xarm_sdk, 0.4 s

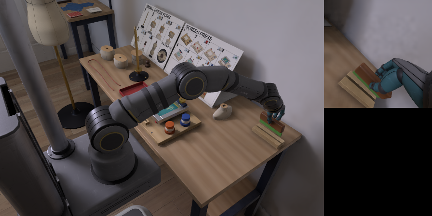R 694 -141 97, 5 -1 -100, 100 -6 5, 14, tips 13 25 105, 17 52 106, 3 52 105. Base. Camera -81 -477 762, 43 63 -64, 82 -57 0
arm.set_servo_cartesian([694.0, -141.0, 97.1, 176.9, 0.4, 86.7])
arm.set_gripper_position(148)
arm.move_thumb(12.9, 25.0, 104.6)
arm.move_index(17.4, 51.6, 105.5)
arm.move_middle(3.1, 51.6, 105.2)
base.move(0.0, 0.0, 0.0)

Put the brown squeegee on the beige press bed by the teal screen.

arm.set_servo_cartesian([689.1, -65.8, 180.0, 160.5, -3.5, 75.5])
arm.set_gripper_position(0)
arm.move_thumb(13.7, 32.7, 102.5)
arm.move_index(17.4, 47.0, 104.0)
arm.move_middle(3.3, 48.9, 104.2)
